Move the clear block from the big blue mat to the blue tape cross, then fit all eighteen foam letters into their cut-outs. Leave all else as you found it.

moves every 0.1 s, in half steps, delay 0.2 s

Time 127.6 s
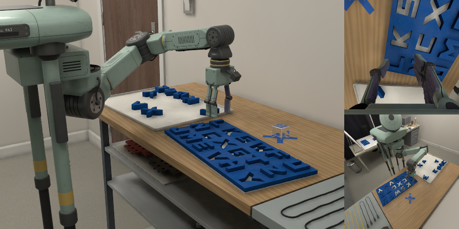C517 R538610610500600499422500438060e472566665

R467500622502492500500
R468500618500492502500
R467500622500490502500e422492518
R469500620502490500500e426482510
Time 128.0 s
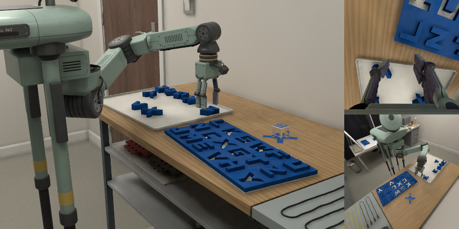C517 R531610636500600500426500433060e454569675

R467498620502492500500e437492508
R468500618502492500500
R467502620502492500500
R467500620500492500500
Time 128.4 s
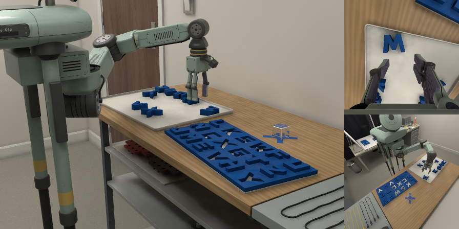C517 R524610661500600499430500428060e438568678

R467500620500490500500
R467500620502490500500
R467502620502492500500
R468504618502492500500
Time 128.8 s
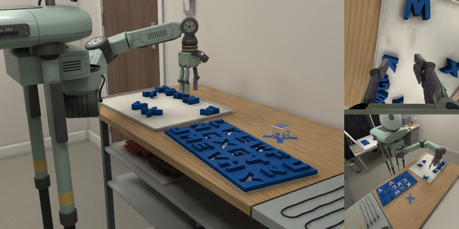C517 R517610687500600499435499424060e430571679

R474508599502492500500
R481510576502494500500
R489512551
R494512527502498498500
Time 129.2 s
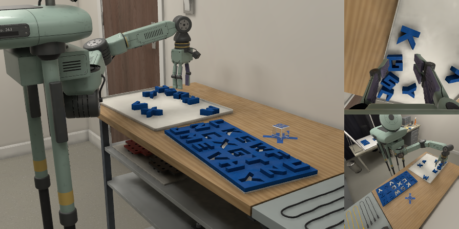C517 R510611710500600499440499420060e428572680

R500508510
hold
hold
R500500500
